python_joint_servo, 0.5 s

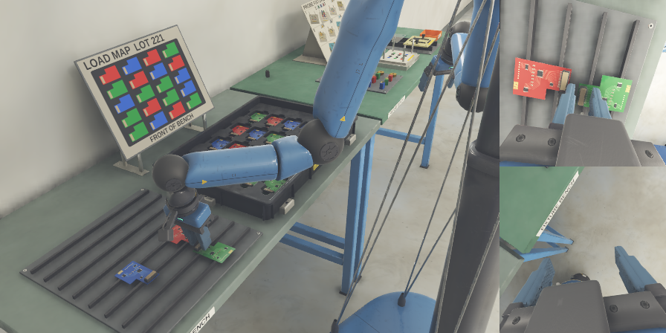R joints 51 -11 121 10 -86 -23, 341 -474 114, 39 -20 -90, -45 -89 0, 94. L joints 67 12 82 11 -105 -135, 269 557 31, 9 -25 -97, -94 -34 0, 25. Torso joints 799. Base. Camera -486 962 729, 69 -51 -51, -62 -79 -4
right.servo_j([0.888, -0.201, 2.110, 0.179, -1.493, -0.395])
right.gripper.move(0.094)
left.servo_j([1.167, 0.210, 1.433, 0.184, -1.836, -2.363])
left.gripper.move(0.025)
torso.move(0.799)
base.move(0.000, 0.000, 0.000)

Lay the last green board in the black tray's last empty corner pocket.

left.servo_j([1.167, 0.211, 1.432, 0.184, -1.836, -2.362])
left.gripper.move(0.000)
